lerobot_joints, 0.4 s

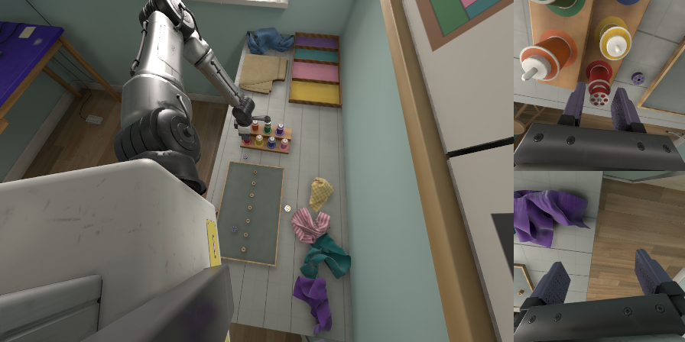R joints 16 69 -52 131 -129 79 -123, 293 -322 149, 0 0 -100, 0 -100 0, 94. L joints 25 92 -84 111 61 -36 19, 214 532 90, 0 0 -100, -26 -97 0, 39. Torso joints 552. Head 79 69. Camera 171 55 815, 7 35 -93, 98 -20 0
{"right_j1.pos": 15.5, "right_j2.pos": 68.6, "right_j3.pos": -52.3, "right_j4.pos": 130.7, "right_j5.pos": -129.3, "right_j6.pos": 79.3, "right_j7.pos": -122.8, "right_grip.pos": 100, "left_j1.pos": 25.0, "left_j2.pos": 92.1, "left_j3.pos": -83.8, "left_j4.pos": 111.4, "left_j5.pos": 61.5, "left_j6.pos": -36.0, "left_j7.pos": 19.2, "left_grip.pos": 42, "t1.pos": 551.7, "pan.pos": 78.6, "tilt.pos": 68.8}

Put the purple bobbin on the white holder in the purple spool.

{"right_j1.pos": 15.5, "right_j2.pos": 68.6, "right_j3.pos": -52.3, "right_j4.pos": 130.7, "right_j5.pos": -129.3, "right_j6.pos": 79.4, "right_j7.pos": -122.8, "right_grip.pos": 100, "left_j1.pos": 25.3, "left_j2.pos": 93.7, "left_j3.pos": -83.2, "left_j4.pos": 113.0, "left_j5.pos": 62.3, "left_j6.pos": -36.7, "left_j7.pos": 18.8, "left_grip.pos": 42, "t1.pos": 551.7, "pan.pos": 78.6, "tilt.pos": 68.8}
